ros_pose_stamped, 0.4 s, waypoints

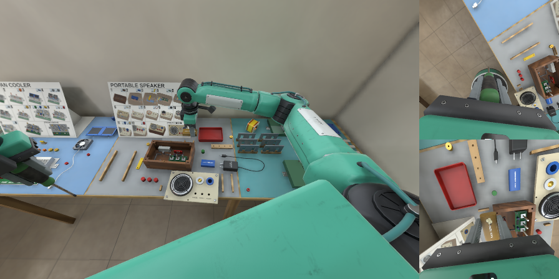R 599 -115 135, 0 0 -100, -93 38 0, 36. L 446 344 271, 3 2 -100, 45 -89 -1, 29. Base. Head -20 49. Camera 129 -25 614, 62 -23 -75, -34 -94 0
right_pose: {position: {x: 0.5990, y: -0.1150, z: 0.1353}, orientation: {x: 0.558, y: -0.830, z: 0.000, w: 0.001}}
right_gripper: {position: 0.0361}
left_pose: {position: {x: 0.4462, y: 0.3442, z: 0.2713}, orientation: {x: -0.972, y: -0.232, z: -0.015, w: 0.008}}
left_gripper: {position: 0.0288}
base: {forward: 0.0000, left: 0.0000, turn_left: 0.000}
head: {pan: -0.351, tilt: 0.849}

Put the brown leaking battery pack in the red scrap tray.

right_pose: {position: {x: 0.6463, y: -0.2387, z: 0.1256}, orientation: {x: 0.573, y: -0.820, z: 0.000, w: 0.002}}
right_gripper: {position: 0.0247}
left_pose: {position: {x: 0.4462, y: 0.3434, z: 0.2721}, orientation: {x: -0.972, y: -0.232, z: -0.015, w: 0.008}}
left_gripper: {position: 0.0000}
head: {pan: -0.352, tilt: 0.849}
